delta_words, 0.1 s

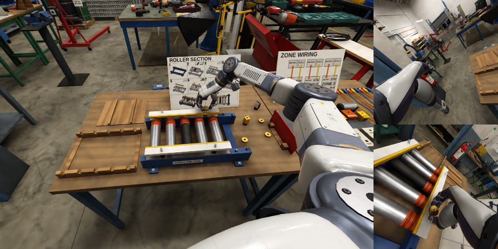R 94 515 607, 0 100 0, -100 0 -9, 25, tips 15 24 124, 24 63 126, 6 65 126, -10 40 66, -21 39 60. L -530 165 88, -19 91 38, 41 42 -81, 96, tips 15 12 123, 21 -106 124, 4 -106 125, -13 -107 122, -28 -104 102. Base. Camera 649, 0 72 69, 100 0 0

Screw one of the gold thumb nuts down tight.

R right 1 close 18t503530491i498489496m500490495r500500497l500500498 L right 1 B500500500
